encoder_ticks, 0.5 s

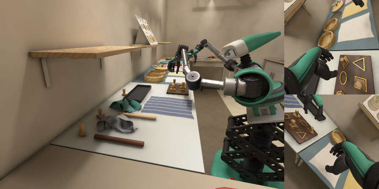R joints 112 69 -53 87 97 -91 -12, 577 -370 193, 1 1 -100, 84 54 1, 47, tips 15 16 125, 21 78 125, 4 78 125, -12 78 122, -28 80 109. L joints 107 4 -51 73 57 -91 20, 635 -88 153, 1 0 -100, -80 60 0, 43, tips 15 -18 124, 21 -76 125, 4 -76 125, -13 -77 121, -28 -79 109. Torso joints 80. Base. Camera 192 1194 406, 49 -81 -33, -86 -51 0
3324,2835,1448,3037,3156,1009,1906,47,15,16,125,21,78,125,4,78,125,-12,78,122,-28,80,109,3268,2090,1471,2881,2696,1016,2276,43,15,-18,124,21,-76,125,4,-76,125,-13,-77,121,-28,-79,109,80,0,0,2048

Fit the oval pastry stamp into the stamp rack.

3324,2836,1448,3035,3157,1009,1904,47,15,16,125,21,78,125,4,78,125,-12,79,122,-27,79,109,3268,2089,1471,2880,2696,1016,2276,43,15,-18,124,21,-75,126,4,-77,125,-13,-76,121,-28,-79,109,80,71,95,1942
